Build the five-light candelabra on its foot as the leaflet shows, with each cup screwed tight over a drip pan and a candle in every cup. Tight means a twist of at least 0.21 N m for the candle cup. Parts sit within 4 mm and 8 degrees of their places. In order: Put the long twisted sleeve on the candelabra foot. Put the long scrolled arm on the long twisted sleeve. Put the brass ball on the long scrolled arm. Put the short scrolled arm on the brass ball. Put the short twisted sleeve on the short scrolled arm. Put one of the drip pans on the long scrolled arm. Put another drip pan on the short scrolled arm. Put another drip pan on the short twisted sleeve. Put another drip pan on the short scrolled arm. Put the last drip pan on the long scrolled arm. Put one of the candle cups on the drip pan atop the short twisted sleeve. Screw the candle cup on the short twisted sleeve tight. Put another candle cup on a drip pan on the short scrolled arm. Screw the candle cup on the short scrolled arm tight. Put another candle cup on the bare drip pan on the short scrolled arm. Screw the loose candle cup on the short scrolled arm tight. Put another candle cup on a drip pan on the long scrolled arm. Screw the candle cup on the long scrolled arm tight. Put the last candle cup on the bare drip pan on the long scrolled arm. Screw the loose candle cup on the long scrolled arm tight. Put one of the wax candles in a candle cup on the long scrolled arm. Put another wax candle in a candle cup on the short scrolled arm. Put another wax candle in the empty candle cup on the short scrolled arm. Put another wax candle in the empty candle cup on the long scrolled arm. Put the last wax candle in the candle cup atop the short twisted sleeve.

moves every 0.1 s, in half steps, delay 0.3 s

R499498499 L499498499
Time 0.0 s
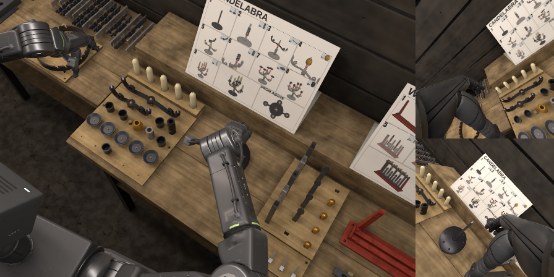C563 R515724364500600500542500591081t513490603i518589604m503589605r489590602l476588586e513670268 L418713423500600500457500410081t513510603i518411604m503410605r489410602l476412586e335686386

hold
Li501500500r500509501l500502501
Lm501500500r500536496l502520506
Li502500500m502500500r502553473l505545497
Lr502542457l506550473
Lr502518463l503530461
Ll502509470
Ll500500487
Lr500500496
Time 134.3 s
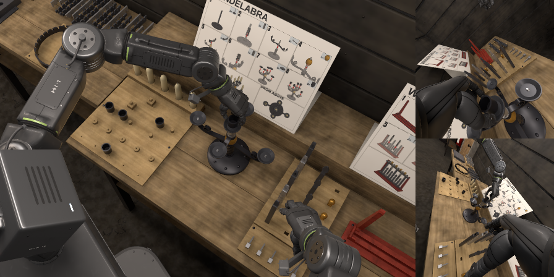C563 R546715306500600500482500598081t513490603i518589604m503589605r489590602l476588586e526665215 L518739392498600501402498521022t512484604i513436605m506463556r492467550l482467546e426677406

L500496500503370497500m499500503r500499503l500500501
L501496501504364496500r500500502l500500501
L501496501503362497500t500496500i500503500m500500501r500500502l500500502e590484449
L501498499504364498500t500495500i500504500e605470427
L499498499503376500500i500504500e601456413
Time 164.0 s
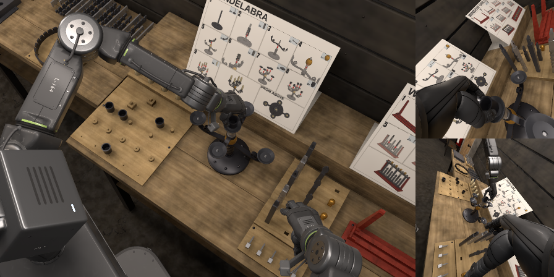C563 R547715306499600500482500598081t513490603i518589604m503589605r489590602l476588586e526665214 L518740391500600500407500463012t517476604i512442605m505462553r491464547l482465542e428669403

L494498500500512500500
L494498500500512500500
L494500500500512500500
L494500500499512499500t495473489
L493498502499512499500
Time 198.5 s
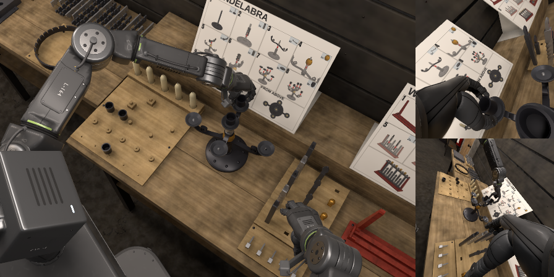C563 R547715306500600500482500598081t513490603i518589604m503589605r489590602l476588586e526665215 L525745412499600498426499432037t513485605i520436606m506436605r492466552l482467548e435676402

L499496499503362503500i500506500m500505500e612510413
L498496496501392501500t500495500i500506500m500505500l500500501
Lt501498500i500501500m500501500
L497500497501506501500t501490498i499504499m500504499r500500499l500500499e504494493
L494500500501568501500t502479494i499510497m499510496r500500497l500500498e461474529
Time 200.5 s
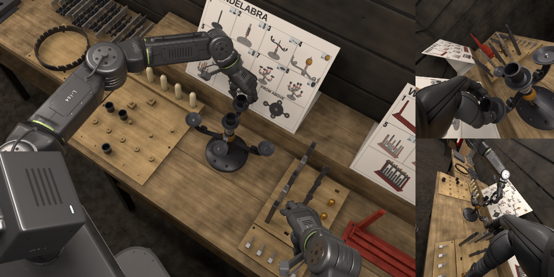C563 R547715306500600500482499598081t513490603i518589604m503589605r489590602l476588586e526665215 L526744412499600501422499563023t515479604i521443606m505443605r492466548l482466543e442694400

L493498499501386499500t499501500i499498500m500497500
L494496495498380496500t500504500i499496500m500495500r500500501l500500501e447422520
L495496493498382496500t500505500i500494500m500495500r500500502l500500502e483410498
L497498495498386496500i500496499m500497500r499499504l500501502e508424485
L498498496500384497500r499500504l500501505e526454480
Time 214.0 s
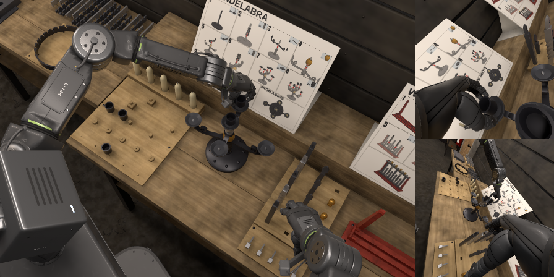C563 R547715306499600500482500598081t513490603i518589604m503589605r489590602l476588586e526665215 L525745412499600498420498440037t513485604i519436605m505437605r492467553l482468548e435676402

L499498499503362503500e608514414
L498498496501390501500t500495500i500504500m500505500e592514421
L498496493501436501500t501500500i500504500m500504500
L496498496t500501500i500504500
Lt500493499i500501500m500503499
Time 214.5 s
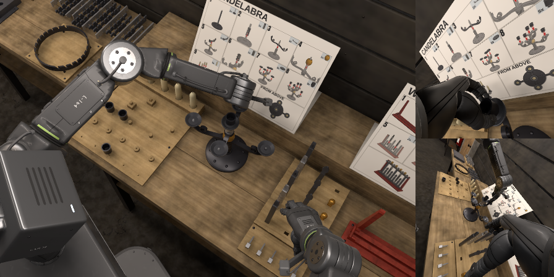C563 R547715306500600500482500598081t513490603i518589604m503589605r489590602l476588586e526665215 L526745413500600500506500400029t512482605i520440605m505441605r492467555l482468550e454677388

Lt501482496i499505499m499508497r500499498l500499499
Lt503472491i499511497m499513495r500500497l501500498
Lt503470488i498514496m499514494l501499498
L497498500500510500500t503470488i498516495m500516494r500500498l501499498
L496498502500550500500m500517493r500500498l500500498
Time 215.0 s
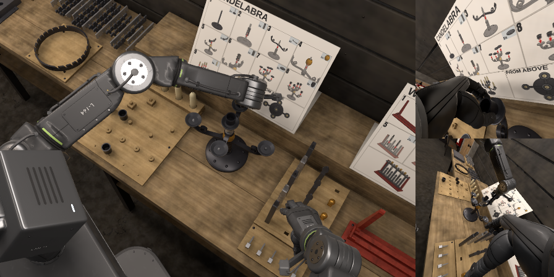C563 R547715306500600500482500598081t513490603i518589604m503589605r489590602l476588586e526665214 L526745412500600500518500402023t513479604i520443605m505443605r492466553l482467549e457678385

L496498502499594499500r500500498l500500498
L494500500499624499500t502471489i498514496m500515494r500500498l500500498
L496498499499634499500t501474490i498512496m500513495r500500498
L496498499499638499500t500476492i499510497m500511496r500499498l500499498
L496500499499636499500t500479493i499509497m499510496
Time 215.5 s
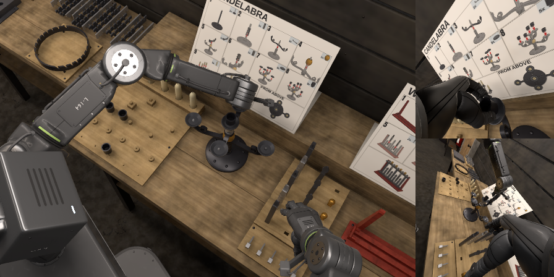C563 R547715306499600501482499598081t513490603i518589604m503589605r489590602l476588586e526665215 L526745412499600500473500404022t514479605i520444605m505444605r492466550l482467545e448674393

L496500499499630499500t500481494m499509496r500499499
L497500500500622497500t500483495i499508498m500510497r500499499l500499499
L497500503498618496500t500482494i499509497m500511496
L497500503498618496500t501477492i498512496m500513495r499499499e505572507
L497500503497622497500t501477492i498511497
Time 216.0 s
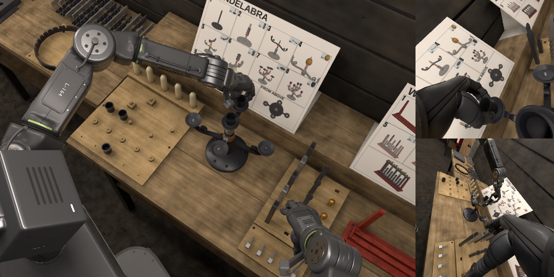C563 R547715306500600500482499598081t513490603i518589604m503589605r489590602l476588586e526665215 L526745412498600500402498479023t513478604i520443605m505443605r492465548l482465543e432680404

L499498501497628497500t501476491i498512496m500513495
L497500500496612496500t500486496i499507498m500507497
L496500496t499499500i500501500m500501500
L496500499498506496500t498501500i500499500m500499500
L496500499501442499500t498501500i500499500m500498500e448478531
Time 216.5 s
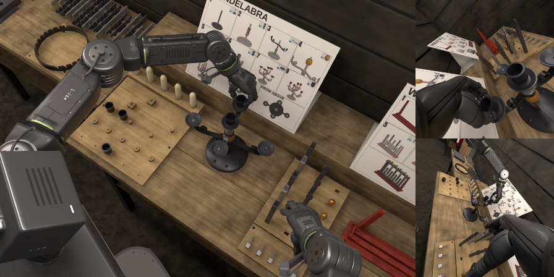C563 R547715306500600500482500598081t513490603i518589604m503589605r489590602l476588586e526665215 L526745413498600501417498556023t515478604i521443605m506444605r491464547l482465543e440694401

L494498500501400501500t499501500i500498500m500497500
L493498496500382500500t500502500i500498500m500497500
L494498495498380496500t500505500i499495500m500495500r500500501l500500501e469414508
L497498495500384494500i499494500r501502505l500502504e498414490
L498498496498386496500i499497500r500500504l500501503e520436480
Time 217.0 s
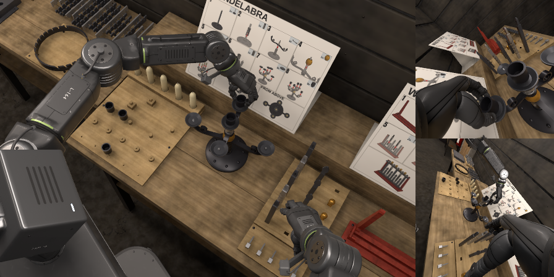C563 R546715306500600500482500598081t513490603i518589604m503589605r489590602l476588586e526664214 L525745413498600501401498513030t513482605i521439605m505440605r491464547l482465543e433688405

L500498497500382497500i500501500r500501503l501501504e536472478
L500496500501374499500r500500502l500500502
L500496500503368497500i500501500
L500496500504364498500t499498500i500501500m500501500r500500504l500501503e590500444
L499498499503362500500t499495500i500505500m500505500e602508430
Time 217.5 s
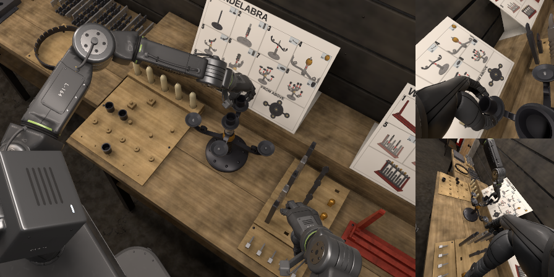C563 R547715306500600500482500598081t513490603i518589604m503589605r489590602l476588586e526665215 L525746412499600499422499438037t513485605i520436605m505436605r492466552l482466548e436676402

L499498499503364503500t500495500e605514414
L497498495501398501500t500498500i500505500m500505500
Lt501500500i500505500m500505500e552508453
L497498497501512501500t501497499i500501500m500501500
L494498500501572501500t501486497i499505499m500505498r500500498l501500499
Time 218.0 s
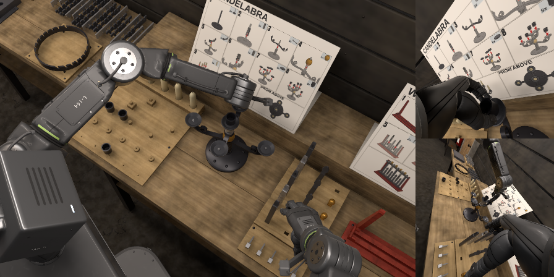C563 R547715306500600500482499598081t513490603i518589604m503589605r489590602l476588586e526665215 L526745412501600500512500401028t512483605i520442605m505442605r492466556l482467550e454677388

L494498498499614501500t502475493i498510497m499510496l501500498
L494498498499632501500t502470489i498513496m499513494r500500497e405500574
L496498499497636500500t501470488i498514495m499514494l501500498
L494498500499638499500r500500498l501500498e414522558
L494498500499632499500r500500498
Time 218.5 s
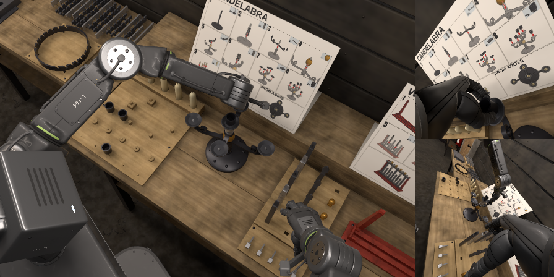C563 R547715306499600501482499598081t513490603i518589604m503589605r489590602l476588586e526665214 L526745412499600500460500408022t515478604i519444605m505443605r492466554l482467549e445674395

L496498502500624497500t499473489i499514495r500500498l500500498
L496498502500618497500t499476490i499514495m501513494r500500498l500500498
L496498504500618497500t498476491i499513496m501513495r500500498l500500498e494574513
L496498504499620499500t498477491i499512496m501512495r500500498l500500498
L498498506497624497500r500500498l500499498
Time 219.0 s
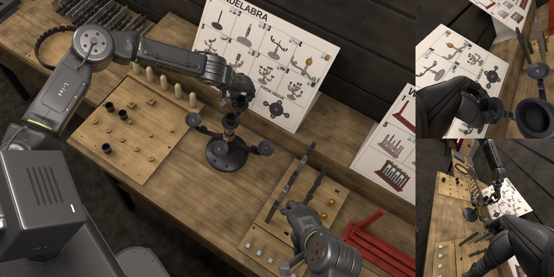C563 R547715306499600500482499598081t513490603i518589604m503589605r489590602l476588586e526665214 L526746412498600500402498481022t514478604i519444605m504443605r492466551l483467546e431681405

L499498504496624496500t498481494i499509498m500510497
L497498500494588495500t499492498i499504499m499504499r500500501l500500501
L497498500496538496500t499500500i499500500m499500500
L496498502499470499500t499501500i499499500m500499500e474486517
L496498502501416501500t499501500i500498500m500498500
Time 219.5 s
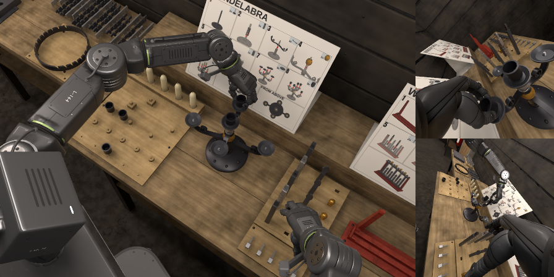C563 R547715306500600500482499598081t513490603i518589604m503589605r489590602l476588586e526665215 L526745412499600501422499563023t515479604i521443605m505443605r492466549l482466544e442695400

L493498499500386500500t499501500m500497500
L494498495498380496500t499505500i500496500m500495500e450426520
L497498495500382494500t499505500i499495500r500500503l500501502
L497498495498386496500t498503500l501501502e508426485
L497498497498384496500i500499500r500500503l500500501e526452480
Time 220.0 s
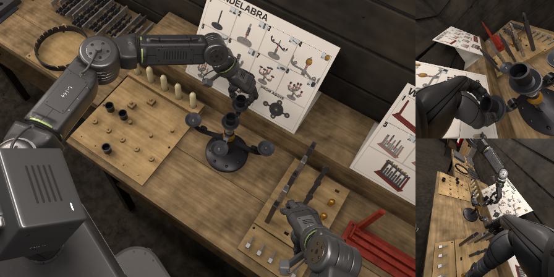C563 R546715306500600500482500598081t513490603i518589604m503589605r489590602l476588586e526664215 L526746413498600501401498514030t515482604i520439605m505439605r492466550l482467545e432687405

L499496499500378497500m500499500r500500503l500500501e542482476
L500496500501368499500r500500502l500500501
L500496500503364500500r500500502
L500496500503362500500t500496500i500504500m500504500l500499503e600502436
L499498499503362500500t500495500i500505500m500505500e610508421
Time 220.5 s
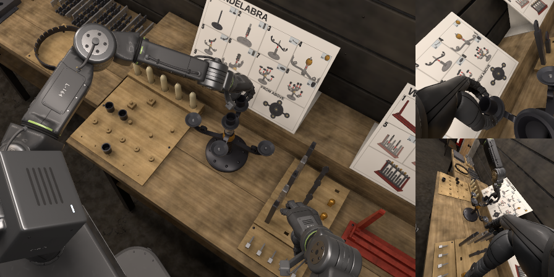C563 R546715306500600500482500598081t513490603i518589604m503589605r489590602l476588586e526665215 L525746412500600499435499424036t513485604i520436605m505436605r492466554l482468548e437676401

L497498497504376501500t500495500i500505500m500505500l500500502e604514416
L497498495503418503500t500501500i500505500m500505500
L497498495501460501500t501494499i500502499m500502499l500500499
Lt502482496i499508498m500507498r500500498l500500498
Lt503471490i498513496m500512495l501500498
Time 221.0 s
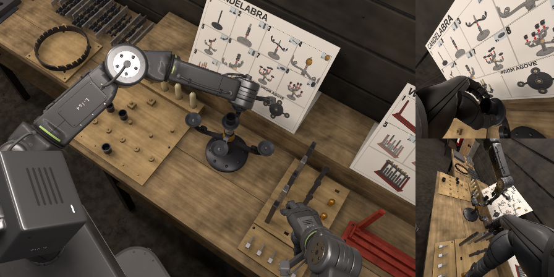C563 R547715306499600500482499598081t513490603i518589604m503589605r489590602l476588586e526664215 L526745412500600501515501401027t512482605i520443605m505443605r492466555l482467550e456677387

Lt503469488i498515495m500515494r500500497l501500498
L497498500500514500500i498516495m499515494l501500498
L496498502500554500500r500500498e466480529
L496498502499598501500i498515495r500500498l500500498
L494500500499624501500t503472489i498513495m500513494r500500498e412486569
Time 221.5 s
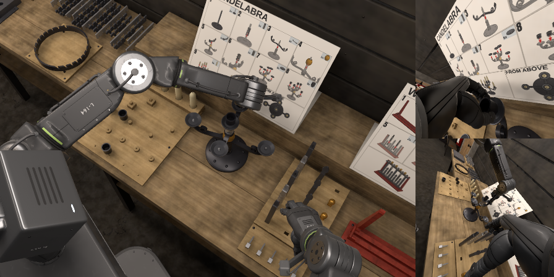C563 R547715306500600500482499598081t513490603i518589604m503589605r489590602l476588586e526664214 L526745412500600501516501401022t513478604i520444605m505443605r492466552l483467547e457678386

L494498500499636499500t502474490i498512496m501511495r500500498l500500498
L494498500499638499500t501476492i498511497m501510496r500500498
L494498500499636499500t500477492l500499498
L494500500499628499500r499499498
L496500502500622497500t499479493
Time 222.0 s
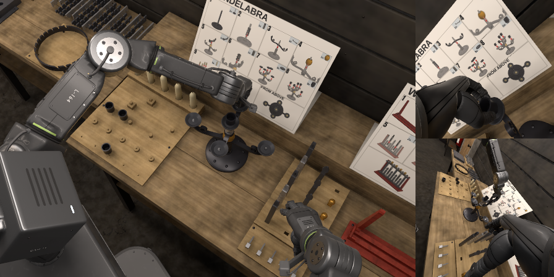C563 R547715306499600500482499598081t513490603i518589604m503589605r489590602l476588586e526665215 L526745412499600500427499431022t514478604i520444605m505444605r492467549l482467545e439675399

L496500502500618497500i498511496l500499499e484564518
L497498503500618497500r500499499
L497498503499622499500m500510496
L499498504496630499500
L497500500494608498500t499488497i499506499m500506498
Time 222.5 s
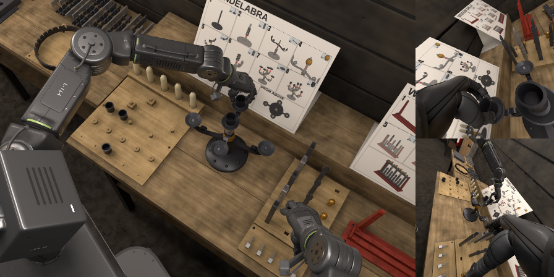C563 R547715306500600501482499598081t513490603i518589604m503589605r489590602l476588586e526665214 L526745412498600502401498516022t514478604i520444605m505444605r492465547l482465543e431686405

L496500499494564495500t498500500i500501500m500500501
L496500499497498497500t498501500i500499500m500499500e499498501
L496498502500436500500t498501500m500498500e444470533
L494498500500396500500t499501500i500498500m500497500
L494498498500382497500t499502500i500498500m500497500
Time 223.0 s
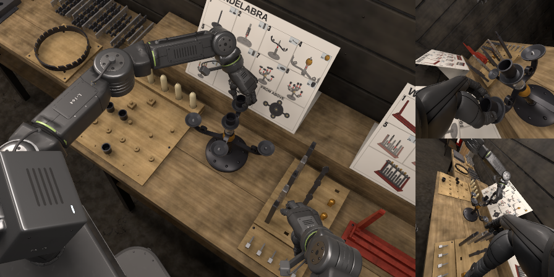C563 R547715306499600500482500598081t513490603i518589604m503589605r489590602l476588586e526665215 L526746413499600500420499559026t515481605i520442605m505442605r492465547l482465543e442695400

L494498495498380496500t499505500i499495500m500496500r500502502l500501502
L497498495498384496500i499495500r500501505l500501505
L497498495500386497500i500498500m500497500r500500504l500501503e519442482
L500498497501382499500t500501500r500500503e536474478
L500496500501374499500l500500501
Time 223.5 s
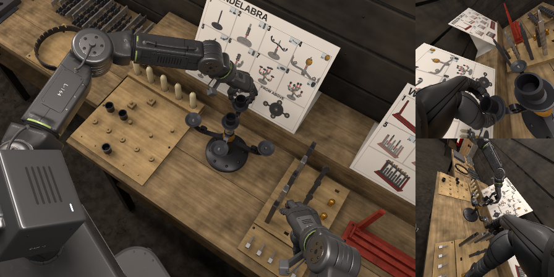C563 R546715306500600500482500598081t513490603i518589604m503589605r489590602l476588586e526665215 L525746413499600500401499485035t513484605i520436605m505438605r492467549l482466545e431681405

L501496501503366497500r500500502e580494456
L500496500503364500500t500498500i500502500m500501500r500500503l501501504e593496441
L499496499504362501500t500494500i500505500m500505500e606504426
L497498497503366503500i500505500r500500502e605512414
L498498496503402503500t500495500i500505500m500505500
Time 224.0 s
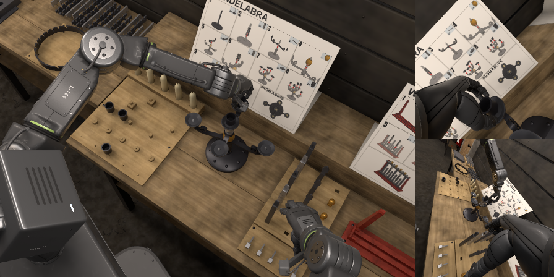C563 R547715306500600500482500598081t513490603i518589604m503589605r489590602l476588586e526665215 L526746413500600499464499407035t513484605i520437605m505437605r492467554l482467549e443676398

L498498496501450501500t501500500i500505500m500505500
L496498499501518501500t500498500i500501500m500501500
L494498500500578500500t501487497i499505499m500505498r500500499l500499499e453472538
L493498499500616500500t502475492i498510497m500510496r500500497l500500498e419480564
L494498498499632499500t503468487i498514495m500513494
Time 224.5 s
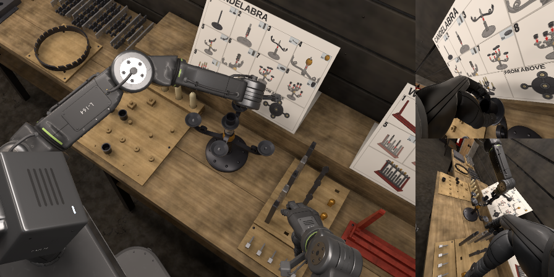C563 R547716306499600500482499598081t513490603i518589604m503589605r489590602l476588586e526665215 L526745412500600500511500401026t513482605i520443606m505442605r492466556l482468550e455677387

L494498500499638499500m500513494r500500497l501500498
L494498500499638499500t501469487i498516494m500516493l501500498
L494498500499632499500t500470488m499515494r500500498l501500498
L496498502500624497500t499473489i498515495m499514495r500500498l500500498
L496498502500618497500t499475490i498513496m500513495r500500498l500500498e473562521
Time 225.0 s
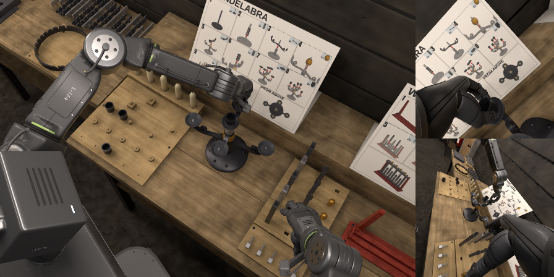C563 R547715306499600500482499598081t513490603i518589604m503589605r489590602l476588586e526665214 L526746412499600499419499441021t515478604i520444605m506443605r492467552l483467547e437676401

L496498504500618497500t499476492m501512496r500500498l500500498e498570509
L496498504499620499500t499478493i498511497r500499498
L499498504497624497500t499479493m499511496l500499499
L497500503496622496500t499484495i499508497m499508497
L497500500494584495500t499495499i499503499m500503499r500501500l500500501
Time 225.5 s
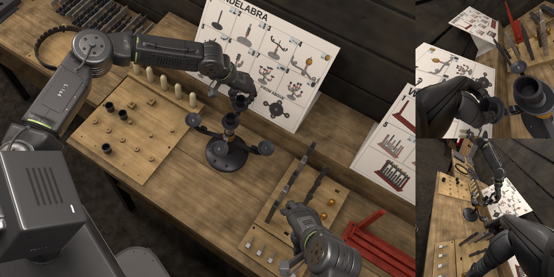C563 R547715306500600501482499598081t513490603i518589604m503589605r489590602l476588586e526665214 L526745412497600501404497528022t514478605i520444605m506443605r492466549l482467544e432688405

L497500500496532496500t498501500i500501500m501499500r500501501l500501501
L497498500500464500500t498501500i500499500m501498500e467482519
L496498502501412501500t498501500i500498500m500498500
L493498499500386500500t499501500i499498500m500497500
L494498495498380496500t499506500i499496500m500494500r500500501e452424518
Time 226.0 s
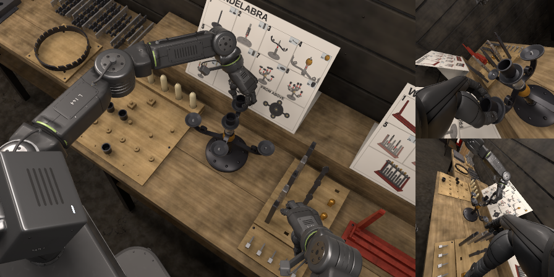C563 R547715306499600500482500598081t513490603i518589604m503589605r489590602l476588586e526665215 L526746413499600501416498555027t515481605i521442605m506442605r492467549l482467545e441695400

L495496493500382494500t499505500i499495500m500496500r500500502l500500501e486412498
L497498495498384496500t499503500r500499504e510426485
L498498496500384497500i500499500l500499503e526456480
L499498499500376497500t499500500r499500503l500500503
L499496501501368499500l500500503
